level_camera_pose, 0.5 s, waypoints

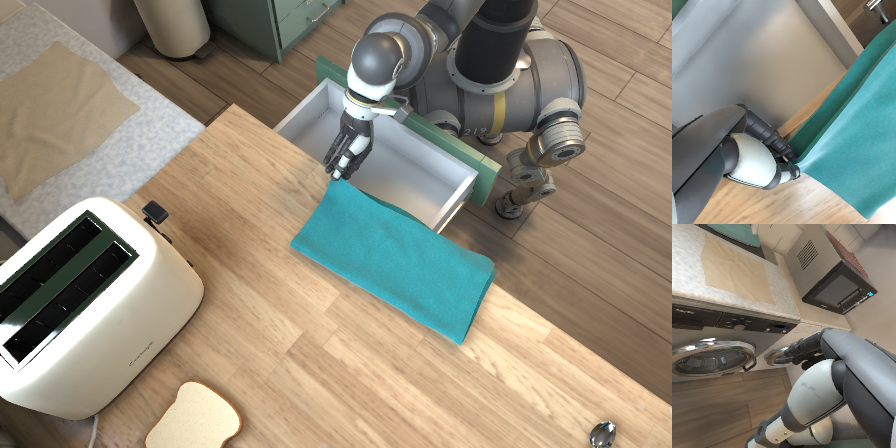R -158 581 932, -1 100 0, -100 -1 -9, 81, tips 13 -10 103, 18 89 104, 3 89 105, -11 90 102, -24 88 86. L -22 755 452, -56 46 -70, -28 -89 -36, 0, tips 12 -33 105, 18 -46 106, 3 -45 106, -11 -45 102, -23 -47 92. Camera 1696, -3 90 43, 100 4 0
R460645483499600500400499491081t500500500i500500500m500500500r500500500l500500500 L494689363444546430472411464000t500500500i500500500m500500500r500500500l500500500

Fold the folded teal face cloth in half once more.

L494686363444546430472411464016t501509500i500491499m500491500r500490500l501491500
